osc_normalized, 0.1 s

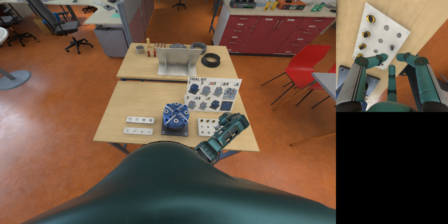R 394 -416 121, 0 0 -100, -98 17 0, 26, tips 0 -21 153, 18 10 152, -18 11 153. Camera 98 -7 874, 52 -5 -85, -9 -100 0

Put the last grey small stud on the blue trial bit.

[0.000, 0.000, -0.058, 0.000, 0.000, 0.000, 0.65, 0.000, 0.000, 0.000, 0.000, 0.000, 0.000, 0.000, 0.000, 0.000]
